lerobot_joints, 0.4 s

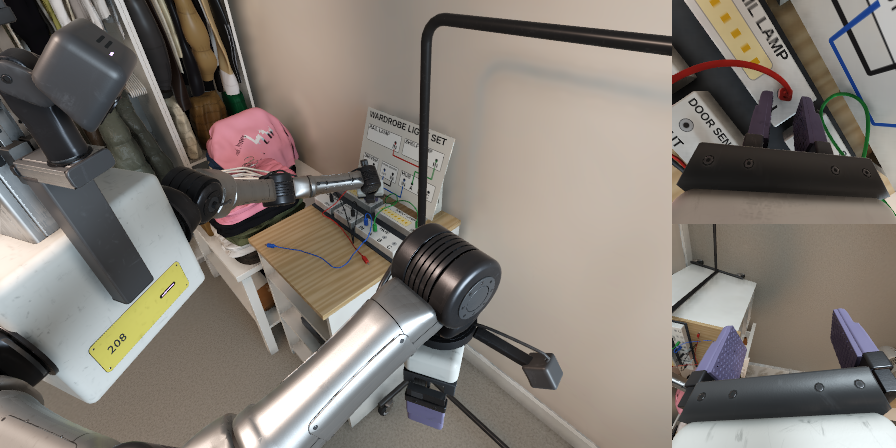R joints 97 4 -71 61 -94 110 -122, 603 12 496, 0 0 -100, 0 -100 0, 94. L joints -14 55 27 54 23 -65 75, 186 887 78, -18 54 -82, 95 32 0, 26. Torso joints 530. Base. Camera 639 -239 937, -38 68 -63, 91 40 -12
{"right_j1.pos": 96.6, "right_j2.pos": 3.8, "right_j3.pos": -71.3, "right_j4.pos": 60.8, "right_j5.pos": -93.6, "right_j6.pos": 109.9, "right_j7.pos": -122.5, "right_grip.pos": 100, "left_j1.pos": -14.4, "left_j2.pos": 55.2, "left_j3.pos": 27.4, "left_j4.pos": 53.5, "left_j5.pos": 22.8, "left_j6.pos": -64.7, "left_j7.pos": 74.5, "left_grip.pos": 27, "t1.pos": 529.5, "forward.pos": 0.0, "left.pos": 0.0, "turn_left.pos": 0.0}

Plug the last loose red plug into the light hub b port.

{"right_j1.pos": 96.5, "right_j2.pos": 3.8, "right_j3.pos": -71.3, "right_j4.pos": 60.8, "right_j5.pos": -93.6, "right_j6.pos": 109.8, "right_j7.pos": -122.5, "right_grip.pos": 100, "left_j1.pos": -24.1, "left_j2.pos": 56.9, "left_j3.pos": 38.2, "left_j4.pos": 68.5, "left_j5.pos": 29.3, "left_j6.pos": -77.7, "left_j7.pos": 76.0, "left_grip.pos": 27, "t1.pos": 530.4, "forward.pos": 0.1, "left.pos": 0.0, "turn_left.pos": 0.0}
